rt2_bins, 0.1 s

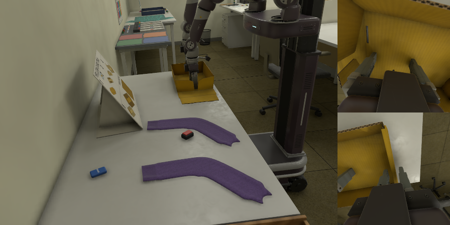R 467 -163 69, 1 -3 -100, 0 -100 3, 30. L 470 44 15, 0 0 -100, 0 -100 0, 94. Base. Camera 673 1447 556, -3 -89 -45, -99 8 -8

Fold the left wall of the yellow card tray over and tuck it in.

0 128 128 136 128 128 128 175 128 128 128 128 128 128 0 128 128 128
